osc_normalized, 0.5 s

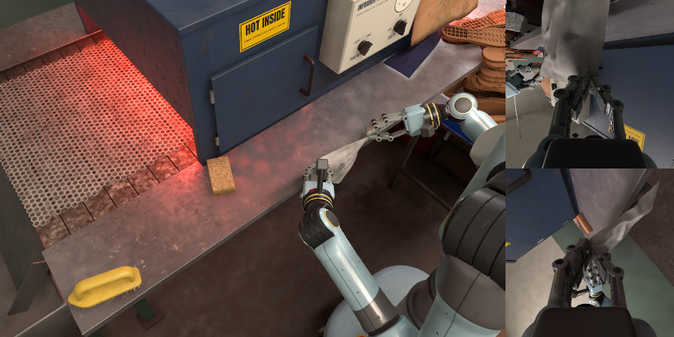R 415 -70 113, 54 75 -38, -58 0 -82, 3. L 415 123 117, 67 -66 -35, 70 71 1, 1. Camera 38 615 934, 47 -36 -81, -61 -79 0

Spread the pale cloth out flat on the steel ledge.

[0.293, -0.002, 0.008, 0.000, 0.000, 0.000, 0.90, 0.289, 0.004, 0.007, -0.003, -0.003, -0.002, 1.00]
